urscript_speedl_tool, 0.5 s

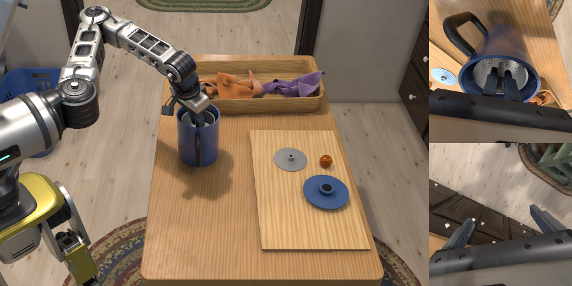R -499 650 192, 0 100 0, 74 0 67, 110. L -32 803 973, 19 97 17, -65 0 76, 14. Base. Camera 926, 1 67 74, 100 -2 0

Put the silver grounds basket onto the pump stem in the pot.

speedl(in_tool([0.000, 0.000, 0.000, 0.00, 0.00, 0.00]), a=5) # right
rq_move(0) # right
speedl(in_tool([0.000, 0.000, 0.000, 0.00, 0.00, 0.00]), a=5) # left
rq_move(187) # left
set_base([0.000, 0.000, 0.000])
